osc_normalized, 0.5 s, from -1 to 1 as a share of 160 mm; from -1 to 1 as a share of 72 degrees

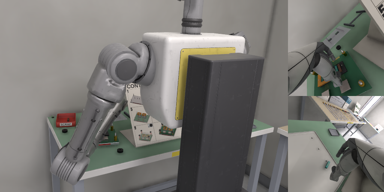R 504 -495 80, 0 0 -100, -91 -43 0, 21, tips 16 25 122, 17 76 124, 7 47 80, -11 43 71. L 478 129 50, 0 0 -100, -97 25 -1, 26, tips 15 -21 122, 17 -80 123, 7 -47 80, -11 -43 71. Base. Camera -638 564 589, 83 -48 -30, -49 -87 4

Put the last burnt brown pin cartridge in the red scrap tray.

[0.000, 0.000, 0.000, 0.000, 0.000, 0.000, 0.60, 0.000, 0.000, 0.000, 0.000, 0.000, 0.000, 0.000, 0.000, 0.000, 0.000, 0.000, 0.000, -0.003, -0.006, -0.067, 0.000, 0.000, 0.000, 0.64, 0.003, -0.027, 0.000, 0.007, 0.033, 0.000, 0.000, 0.000, 0.000, 0.000, 0.000, 0.000, 0.000, 0.000, 0.000]
